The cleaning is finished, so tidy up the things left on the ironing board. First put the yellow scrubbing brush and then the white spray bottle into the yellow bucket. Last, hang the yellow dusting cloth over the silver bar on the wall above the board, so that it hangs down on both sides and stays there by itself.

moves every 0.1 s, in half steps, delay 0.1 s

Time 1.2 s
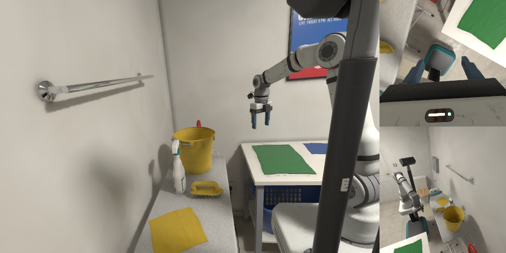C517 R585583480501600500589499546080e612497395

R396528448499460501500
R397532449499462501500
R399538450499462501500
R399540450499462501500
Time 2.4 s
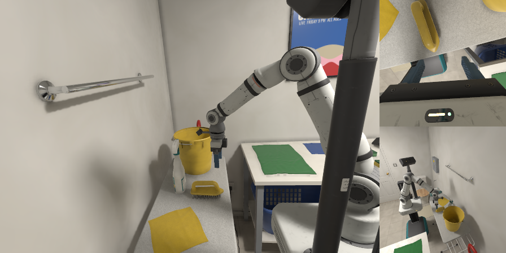C517 R524615449501600500527499596080e585504399

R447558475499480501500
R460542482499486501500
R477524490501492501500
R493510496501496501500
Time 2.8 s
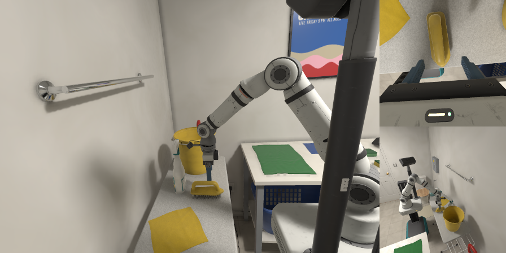C517 R513626444500600500514500599080e574510402

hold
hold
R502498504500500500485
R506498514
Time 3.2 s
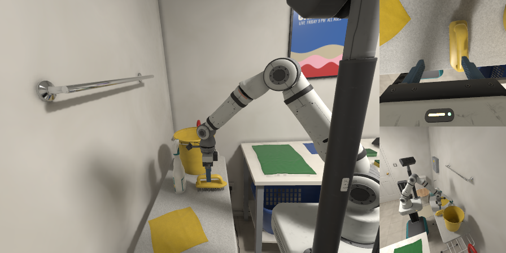C517 R513627444500600500513500599080e573511402

R512498528500498500500
R516496536500496500500
R516496536500496500500
R516496533500496500500
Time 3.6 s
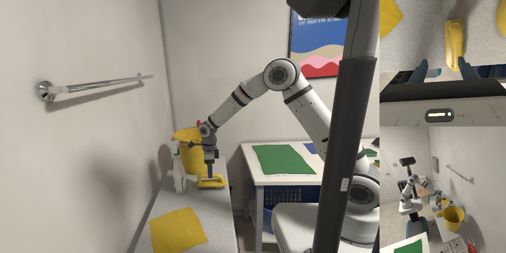C517 R516626450500600500511500599065e574511404

R513498531500496500500
R509498519
hold
hold
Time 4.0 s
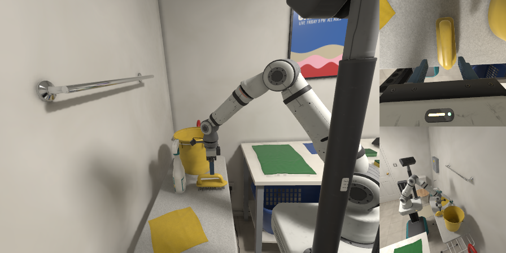C517 R518625455500600500509500600065e575512407

hold
R493518507
R489536512
R488550513
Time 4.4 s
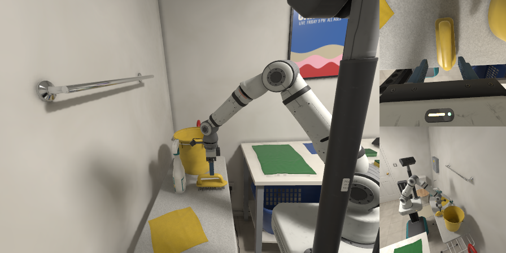C517 R517628456500600500509500600065e574512407

R491554510
R495548506
R496538502
R499522501
